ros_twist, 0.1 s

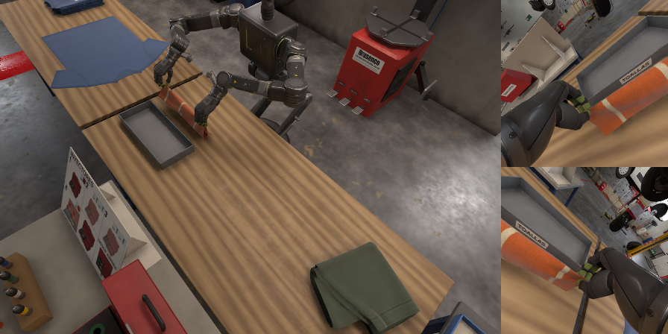R 562 -156 125, 11 -5 -99, 99 6 11, 4, tips 16 39 123, 21 59 125, 4 58 124, -12 54 122, -28 56 109. L 556 173 127, 11 0 -99, -99 1 -11, 1, tips 16 -43 122, 21 -59 125, 4 -58 124, -12 -53 122, -28 -56 109. Base. Camera 1050 1012 1095, -42 -42 -81, -76 65 6

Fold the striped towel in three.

right_twist: {linear: {x: -0.077, y: 0.002, z: -0.027}, angular: {x: 0.01, y: 0.08, z: 0.00}}
right_gripper: {position: 0.000}
right_thumb: {thumb_x: 0.000, thumb_y: 0.000, thumb_z: 0.000}
right_index: {index_x: 0.000, index_y: 0.000, index_z: 0.000}
right_middle: {middle_x: 0.000, middle_y: 0.000, middle_z: 0.000}
right_ring: {ring_x: 0.000, ring_y: 0.000, ring_z: 0.000}
right_little: {little_x: 0.000, little_y: 0.000, little_z: 0.000}
left_twist: {linear: {x: -0.077, y: 0.001, z: -0.024}, angular: {x: 0.00, y: 0.10, z: 0.00}}
left_gripper: {position: 0.000}
left_thumb: {thumb_x: 0.000, thumb_y: 0.000, thumb_z: 0.000}
left_index: {index_x: 0.000, index_y: 0.000, index_z: 0.000}
left_middle: {middle_x: 0.000, middle_y: 0.000, middle_z: 0.000}
left_ring: {ring_x: 0.000, ring_y: 0.000, ring_z: 0.000}
left_little: {little_x: 0.000, little_y: 0.000, little_z: 0.000}
cmd_vel: {linear: {x: 0.000, y: 0.000}, angular: {z: 0.00}}
